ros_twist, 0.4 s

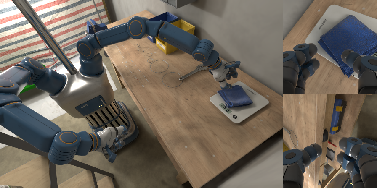R 581 116 104, -8 64 -76, 9 -76 -65, 25, tips 0 -25 116, 15 23 117, -15 23 118. L 598 694 91, 53 46 -71, 56 -82 -12, 37, tips 0 31 116, 15 -29 117, -15 -29 117. Camera 825 170 642, -58 18 -80, 47 87 -14

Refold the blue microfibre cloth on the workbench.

right_twist: {linear: {x: 0.000, y: 0.000, z: 0.000}, angular: {x: 0.00, y: 0.00, z: 0.00}}
right_gripper: {position: 0.026}
right_thumb: {thumb_x: 0.000, thumb_y: 0.000, thumb_z: 0.000}
right_index: {index_x: 0.000, index_y: 0.000, index_z: 0.000}
right_middle: {middle_x: 0.000, middle_y: 0.000, middle_z: 0.000}
left_twist: {linear: {x: 0.008, y: 0.021, z: -0.037}, angular: {x: -0.17, y: -0.18, z: 0.28}}
left_gripper: {position: 0.037}
left_thumb: {thumb_x: 0.000, thumb_y: 0.000, thumb_z: 0.000}
left_index: {index_x: 0.000, index_y: 0.000, index_z: 0.000}
left_middle: {middle_x: 0.000, middle_y: 0.000, middle_z: 0.000}
